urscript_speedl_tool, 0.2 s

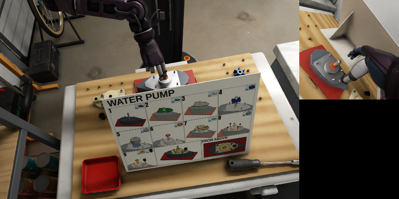R -35 578 419, 0 100 0, 39 0 -92, 67, tips 12 -1 105, 20 79 105, 6 79 106, -8 34 56, -18 33 50. Base. Camera 737, -10 88 46, 99 11 0

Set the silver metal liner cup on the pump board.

speedl(in_tool([0.072, 0.018, -0.030, 0.00, 0.00, 0.00]), a=5)
rq_move(44)
set_thumb([0.000, 0.000, 0.000])
set_index([0.000, 0.000, 0.000])
set_middle([0.000, 0.000, 0.000])
set_ring([0.000, 0.000, 0.000])
set_little([0.000, 0.000, 0.000])
set_base([0.000, 0.000, 0.00])
